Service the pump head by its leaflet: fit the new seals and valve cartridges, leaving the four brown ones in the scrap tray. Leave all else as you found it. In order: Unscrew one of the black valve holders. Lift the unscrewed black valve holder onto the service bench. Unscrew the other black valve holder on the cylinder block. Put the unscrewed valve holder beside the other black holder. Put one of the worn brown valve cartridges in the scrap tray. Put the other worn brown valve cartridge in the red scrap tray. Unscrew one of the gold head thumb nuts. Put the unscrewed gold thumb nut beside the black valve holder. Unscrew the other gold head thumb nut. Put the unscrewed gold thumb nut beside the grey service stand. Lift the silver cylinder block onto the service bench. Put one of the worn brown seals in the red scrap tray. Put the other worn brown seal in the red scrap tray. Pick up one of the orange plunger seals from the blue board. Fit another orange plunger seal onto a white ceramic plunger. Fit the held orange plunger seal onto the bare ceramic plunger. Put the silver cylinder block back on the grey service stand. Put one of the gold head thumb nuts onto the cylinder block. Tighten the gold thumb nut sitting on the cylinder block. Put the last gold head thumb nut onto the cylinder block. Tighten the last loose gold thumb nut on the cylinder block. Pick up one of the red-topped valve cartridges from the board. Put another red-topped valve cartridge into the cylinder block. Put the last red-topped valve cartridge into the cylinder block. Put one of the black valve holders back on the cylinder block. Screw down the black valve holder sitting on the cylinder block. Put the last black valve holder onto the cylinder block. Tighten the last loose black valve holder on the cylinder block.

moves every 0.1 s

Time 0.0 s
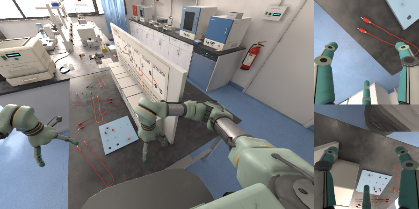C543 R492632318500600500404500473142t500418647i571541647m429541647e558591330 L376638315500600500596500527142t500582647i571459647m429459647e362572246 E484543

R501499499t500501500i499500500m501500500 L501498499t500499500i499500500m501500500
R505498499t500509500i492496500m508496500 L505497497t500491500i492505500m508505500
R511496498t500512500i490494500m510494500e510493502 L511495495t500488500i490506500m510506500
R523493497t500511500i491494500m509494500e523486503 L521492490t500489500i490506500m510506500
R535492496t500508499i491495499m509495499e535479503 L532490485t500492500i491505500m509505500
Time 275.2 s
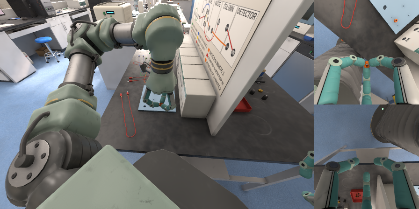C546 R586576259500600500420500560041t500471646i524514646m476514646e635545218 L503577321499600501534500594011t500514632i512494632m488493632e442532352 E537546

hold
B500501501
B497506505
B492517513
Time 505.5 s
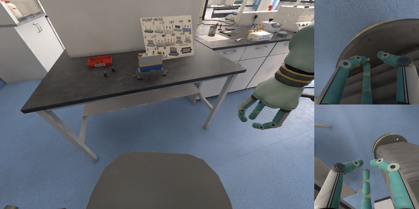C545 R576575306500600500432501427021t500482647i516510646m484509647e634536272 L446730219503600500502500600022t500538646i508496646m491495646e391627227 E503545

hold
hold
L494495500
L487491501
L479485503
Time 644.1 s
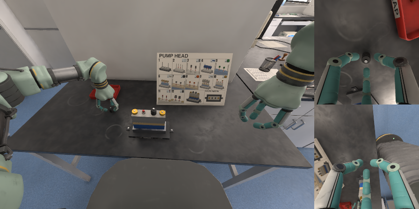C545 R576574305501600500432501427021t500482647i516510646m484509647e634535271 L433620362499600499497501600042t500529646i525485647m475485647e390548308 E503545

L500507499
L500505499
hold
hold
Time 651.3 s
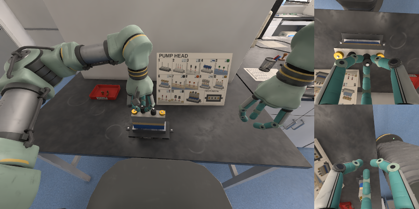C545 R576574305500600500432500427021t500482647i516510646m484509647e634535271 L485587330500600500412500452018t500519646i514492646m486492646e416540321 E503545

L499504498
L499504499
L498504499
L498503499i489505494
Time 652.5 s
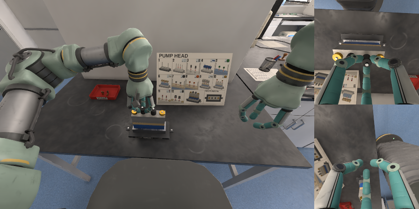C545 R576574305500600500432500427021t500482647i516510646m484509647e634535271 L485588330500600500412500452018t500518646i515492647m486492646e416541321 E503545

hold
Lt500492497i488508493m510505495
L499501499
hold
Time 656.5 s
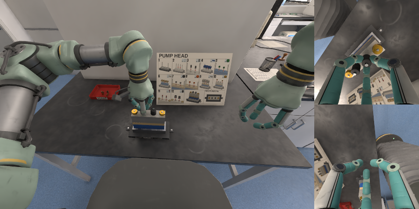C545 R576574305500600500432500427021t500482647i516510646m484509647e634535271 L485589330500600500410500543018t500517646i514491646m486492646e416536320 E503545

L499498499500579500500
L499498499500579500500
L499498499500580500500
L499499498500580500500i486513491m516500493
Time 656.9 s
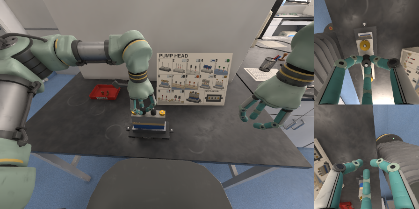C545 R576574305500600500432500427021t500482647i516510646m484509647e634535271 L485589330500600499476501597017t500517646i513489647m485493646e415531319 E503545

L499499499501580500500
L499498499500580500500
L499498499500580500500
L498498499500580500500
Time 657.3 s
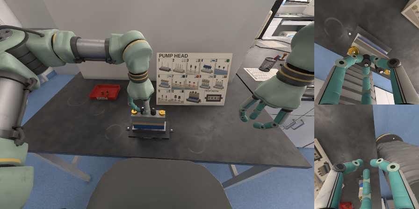C545 R576574305500600500432500427021t500482647i516510646m484509647e634535271 L485590330500600500560501580017t500517646i515491647m486491646e416527318 E503545

L499498499500580500500
L499498500501579500500
L499498500500579500500
L499498500500579499500
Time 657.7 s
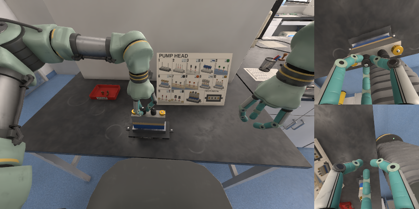C545 R576574305500600500432501427021t500482647i516510646m484509647e634535271 L485590330499600500600501505017t500517646i515491647m487491646e417524317 E503545

L499498500500580499500
L499498500500580499500
L499498500501580500500
L500498500501580500500
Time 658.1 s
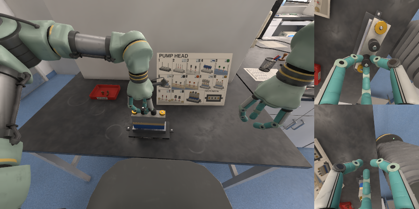C545 R576574305500600500432501427021t500482647i516510646m484509647e634535271 L485590330500600500575500434018t500517646i515491647m487491646e417521316 E503545

L500498500500576500500
L500498500500555500500
L500498499500531500500
hold
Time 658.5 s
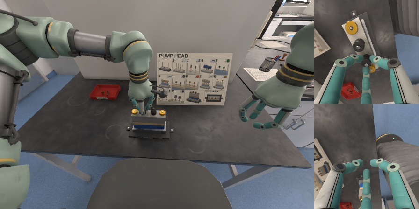C545 R576574305500600500432500427021t500482647i516510646m484509647e634535271 L485590330500600500506500400018t500517646i515491647m487491646e418519315 E503545

hold
hold
hold
L500498499500498499500t500496498i492506496m507501497
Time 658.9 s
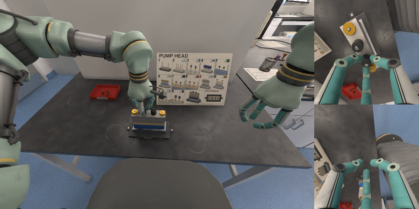C545 R576574305500600500432500427021t500482647i516510646m484509647e634535271 L485590330500600500503500400018t500517646i515491647m487491646e418519315 E503545

L500498499500495499500t500501500i499500500m501500500
L500494499500485499500t500501500i501499500m499499500
L500490499500473500500t500502500i502499500m498499500
L500488499500456500500t500503499i503498499m497498499
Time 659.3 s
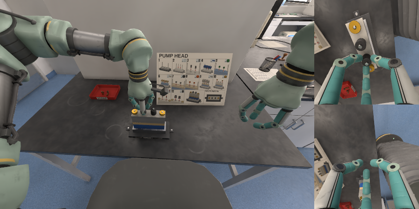C545 R576574305500600500432500427021t500482647i516510646m484509647e634535271 L485588330500600500521500402023t500520647i517490647m484489647e417519315 E503545

L500489499500441500500t500504499i504498499m496498499
L499494499500432500500t500504500m496498500
L499497499500427500500t500502501m497499501
L498499499500426500500
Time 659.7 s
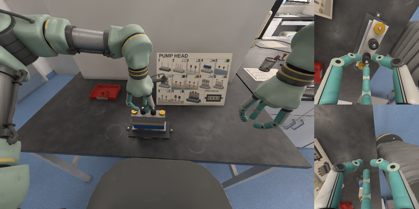C545 R576574305500600500432500427021t500482647i516510646m484509647e634535271 L485586330500600500581500442031t500524647i520488646m480488646e417519315 E503545

L499499499500425500500
L499499499500425500500
L499499499500425500500
L498499499500425500500
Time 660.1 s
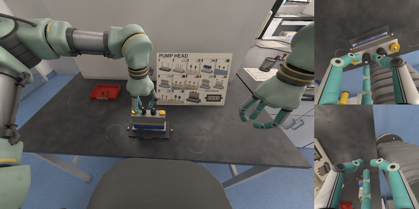C545 R576574305500600500432500427021t500482647i516510646m484509647e634535271 L485586330500600500598500521031t500523647i521488646m480488647e416522316 E503545

L498499499500425500500
L498499499500425500500
L499499498500425500500
L499499498500425500500
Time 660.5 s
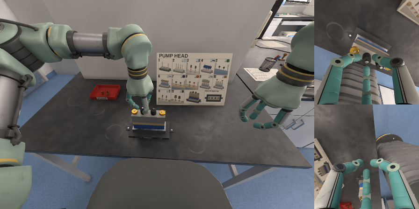C545 R576574305500600500432500427021t500482647i516510646m484509647e634535271 L485586330500600500550500587031t500523647i521488646m480488647e416524317 E503545

L499498498500425500500
L499498499500425500500
L499499499500426500500
L499499499500426500500
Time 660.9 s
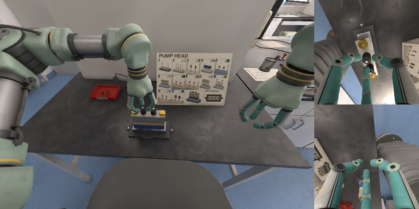C545 R576574305500600500432500427021t500482647i516510646m484509647e634535271 L485586330500600500470500595031t500523647i521488646m480488647e415527318 E503545

L499500499500425500500
L499501499500425500500
L500503499500425500500
L500505499500425500500
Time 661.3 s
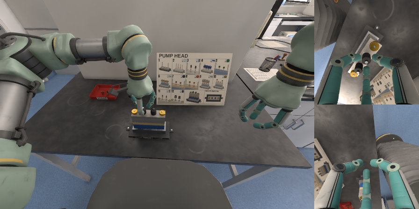C545 R576574305500600500432500427021t500482647i516510646m484509647e634535271 L485587330500600500414500551031t500523647i521488646m480488647e415532319 E503545

L499505499500429500500
L499504499500448500500
hold
L499500499500488500500
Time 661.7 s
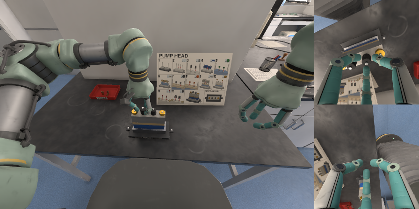C545 R576574305500600500432500427021t500482647i516510646m484509647e634535271 L485588330500600500401500489031t500523647i521488646m480488647e416536320 E503545

hold
hold
hold
L499499499500502500500t500494500i496502500m504503500
L499499499500504500500
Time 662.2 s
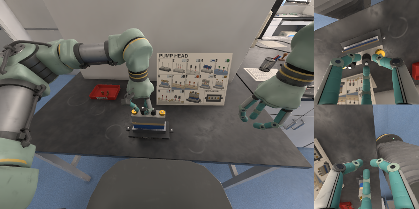C545 R576574305500600500432500427021t500482647i516510646m484509647e634535271 L485588330500600500401500487031t500523647i521488646m480488647e416536320 E503545

L499499499500506500500t500494500i496502500m504503500
L499499499500509500500t500499500i496502500m505503500
L499499499500519500500i496502500m505503500
L499499499500533500500t500498499i499501500m501501500
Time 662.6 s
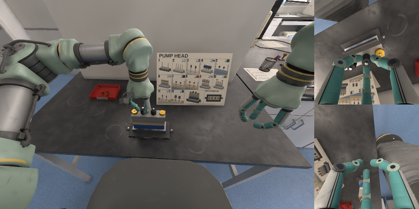C545 R576574305500600500432500427021t500482647i516510646m484509647e634535271 L485588330500600500400500497021t500519647i516490647m485491647e416536320 E503545

L499499499500551500500t500493497i495504497m505503497
L499500498500565500500t500489495i490507494m511505494
L499499498500574499500t500487494i487510492m515507492
L499499498500577499500
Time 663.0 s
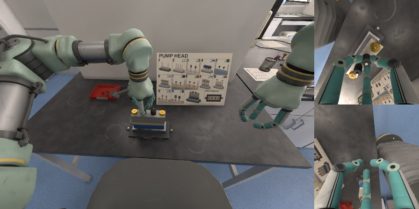C545 R576574305500600500432500427021t500482647i516510646m484509647e634535271 L485589330500600500412500548019t500517647i515490646m485492647e416532319 E503545

L499499498500579500500m514506493
L499498499500579500500
L499498499500580500500
L498499499500580500500
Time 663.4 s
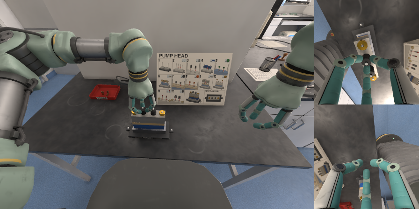C545 R576574305500600500432500427021t500482647i516510646m484509647e634535271 L485589330500600500491500600018t500517646i515490646m485492647e416528318 E503545

L498498499500580500500
L498498500500579500500
L498498500500579500500
L498498500500579499500
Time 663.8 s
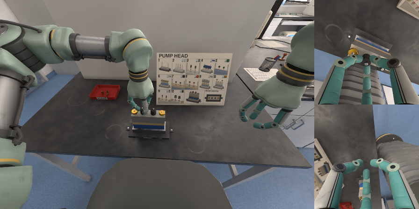C545 R576574305500600500432500427021t500482647i516510646m484509647e634535271 L485589330499600500571501570018t500517646i515490646m485492647e416525317 E503545

L498498500500580499500t500489495i488510493m515505492
L498498500500580499500
L499499500501580500500
L499499500501579500500
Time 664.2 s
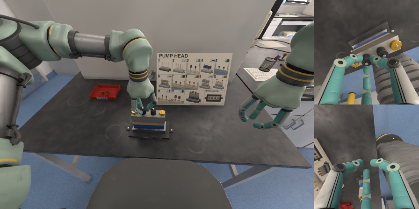C545 R576574305500600500432500427021t500482647i516510646m484509647e634535271 L485589330500600500599500489018t500517646i515490646m485492646e417522316 E503545

L499499500501579500500
L499498501500579500500
L499499501500580500500
L500499500500580500500
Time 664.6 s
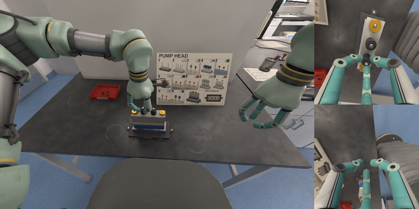C545 R576574305500600500432501427021t500482647i516510646m484509647e634535271 L485589330500600500555500416018t500517646i516491646m486492646e417519315 E503545

L500499500500580499500
L500499500500576499500
L500499500500555500500
L500498499500531500500
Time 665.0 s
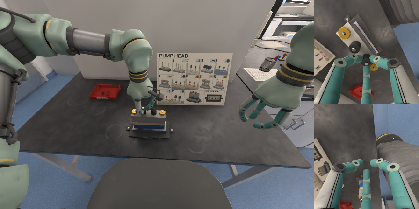C545 R576574305500600500432500427021t500482647i516510646m484509647e634535271 L485589330500600500483500401018t500517646i516491646m486492646e418518315 E503545

hold
hold
Li488511493
hold
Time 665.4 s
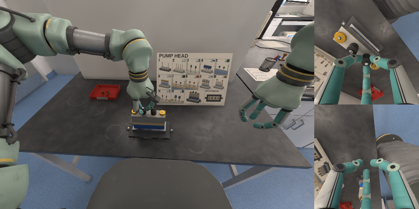C545 R576574305500600500432500427021t500482647i516510646m484509647e634535271 L485589330500600500466500406018t500517646i516491646m486492646e418518314 E503545

Lt500494498i494505497m507503497
L500499499501497500500t500499500i499500500m500501500
L500497499501490500500t500501500i501499500m499499500
L500495499500480500500t500503500i502498500m498499500
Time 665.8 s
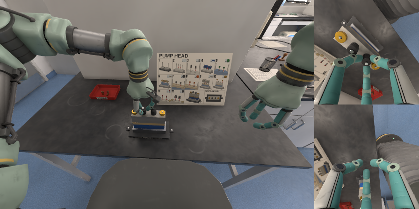C545 R576574305500600500432501427021t500482647i516510646m484509647e634535271 L485589330500600500469500405021t500518647i517490647m484491647e418517314 E503545

L500493499500465500500t500504499i503498499m497498499
L500492499500448500500
L500493498500436500500i502499500m498499500
L499496499500429500500t500502500m498499500
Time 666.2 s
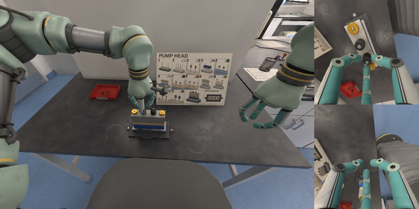C545 R576574305500600500432500427021t500482647i516510646m484509647e634535271 L485587330500600500517500401028t500522646i519489646m482490646e418517314 E503545

L498498499500426500500
L498499500501425500500m498499500
L498499499501425500500
L499500499501425500500
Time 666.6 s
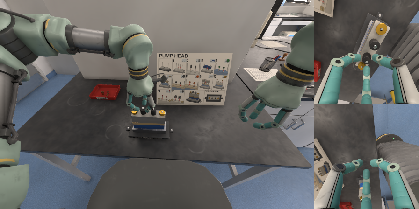C545 R576574305500600500432500427021t500482647i516510646m484509647e634535271 L485586330500600500584500446030t500524646i520488646m480489646e417519315 E503545

L499499499500425500500
L499499499500425500500
L499499499500425500500
L499499499500425500500
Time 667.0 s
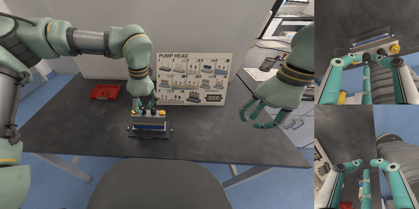C545 R576574305500600500432500427021t500482647i516510646m484509647e634535271 L485586330499600500597501525031t500524646i520488646m480488646e417521316 E503545

L499498499501425500500
L499498499501425500500
L499499498500425500500
L499499498500425500500
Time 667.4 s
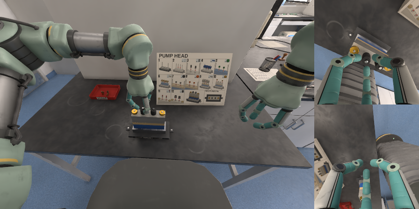C545 R576574305500600500432500427021t500482647i516510646m484509647e634535271 L485586330499600500546500589031t500524646i520488646m480488646e416524317 E503545

L498499499500425500500
L498499499500425500500
L499499499500425500500
L499499498500426500500
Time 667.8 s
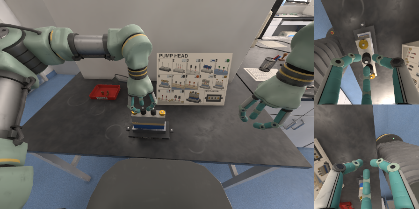C545 R576574305500600500432500427021t500482647i516510646m484509647e634535271 L485586330500600499465500594031t500524646i520488646m480488646e416527318 E503545

L499500499500426500500
L499502499500425500500e500510503
L499504499500425500500
L499506498500425500500
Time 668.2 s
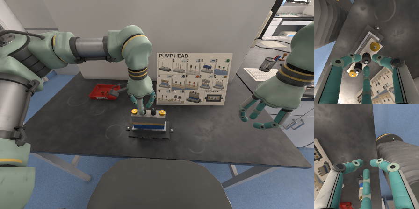C545 R576574305500600500432500427021t500482647i516510646m484509647e634535271 L485587330500600499407500538031t500524646i520488646m480488646e416531319 E503545

L499505498500438500500
L499503499500459500500
hold
hold
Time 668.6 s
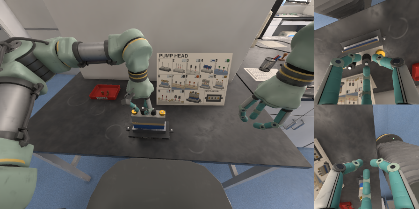C545 R576574305500600500432500427021t500482647i516510646m484509647e634535271 L485589330500600499401500484031t500524646i520488646m480488646e416534319 E503545

hold
hold
L499499499500502500500t500496500i497502500m503502500
L499499499500504500500t500495500i496502500m504502500
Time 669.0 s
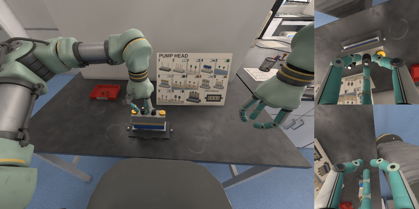C545 R576574305500600500432500427021t500482647i516510646m484509647e634535271 L485589330500600499401500483028t500522646i519489646m481489646e416534320 E503545

L499499499500506500500i496502500
L499499499500509500500t500495500i496502500m504502500
L499499499500519500500t500499500i496503500m504502500
L500499499500533500500t500501500i501500500
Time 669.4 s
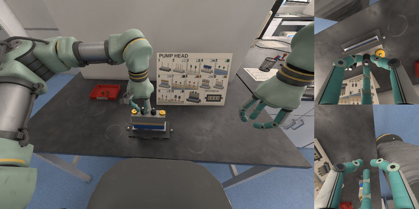C545 R576574305500600500432500427021t500482647i516510646m484509647e634535271 L485589330500600499400500497021t500519647i516490647m484491647e416534319 E503545

L500499499500551500500t500497499i497503499m502501499
L500499499501565500500t500492497i492506496m507504496
L499499499500574499500t500490496i490507495m509504495
L499499499500578499500t500490496i490507494m509504495
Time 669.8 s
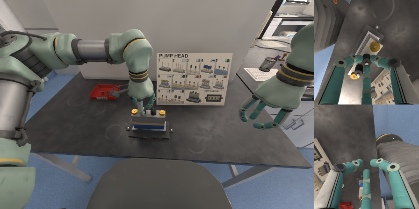C545 R576574305500600500432500427021t500482647i516510646m484509647e634535271 L485589330500600499422500562019t500518647i515490647m485492646e416530319 E503545

L499499499500579500500i489508494m510505495
L499498499500579500500t500489495i488509493m512506494
L499498499500579500500
L500499499500579500500i488510493m513505494
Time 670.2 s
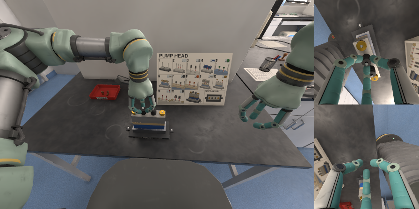C545 R576574305500600500432500427021t500482647i516510646m484509647e634535271 L485589330499600499498501600019t500517646i515490646m485492646e416527318 E503545

L499498499500580499500
L499499499500580499500
L499498499500580499500
L499498499500579500500
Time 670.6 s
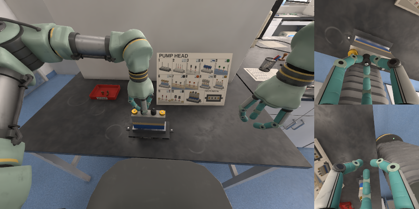C545 R576574305500600500432500427021t500482647i516510646m484509647e634535271 L485589330500600500576501565019t500517646i515490646m485492646e417524317 E503545

L499498499500579500500
L499498499500580500500
L499498499500580499500
L499498499500580499500
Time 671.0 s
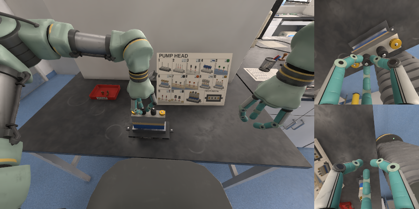C545 R576574305500600500432500427021t500482647i516510646m484509647e634535271 L485589330500600500598500483019t500517646i515490646m485491646e417521316 E503545

L499499499500580499500
L499498499500579500500
L500498499500579500500
L499498499500579500500
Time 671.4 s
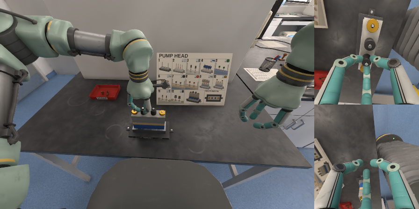C545 R576574305500600500432500427021t500482647i516510646m484509647e634535271 L485589330500600500549500413019t500517646i515490646m485492646e418519315 E503545

L499498499500580500500
L499498499500576499500
L499498499500556499500
hold
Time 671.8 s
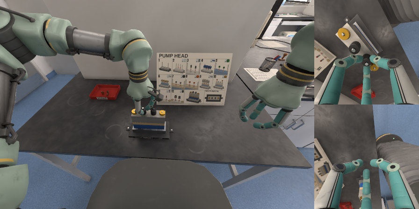C545 R576574305500600500432500427021t500482647i516510646m484509647e634535271 L485589330501600500476500403019t500517646i515491646m485492646e417517314 E503545

hold
hold
hold
hold
L499498499500498500500t500495498i494506497m507503497
